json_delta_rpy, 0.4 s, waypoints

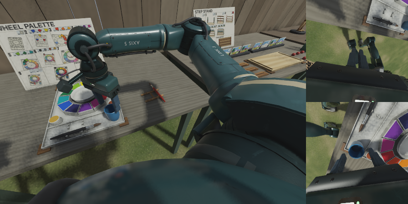R 413 -103 83, 0 0 -100, 91 40 0, 68. L 376 223 133, -8 -28 -96, -27 -92 29, 9. Base. Head -39 46. Camera 92 -51 385, 54 -44 -72, -63 -78 0

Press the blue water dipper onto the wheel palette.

{"right": {"position": {"x": -0.3, "y": -1.9, "z": -3.7}}, "left": {"grip": 0.09}, "head": {"pan": 0.1, "tilt": 0.0}}
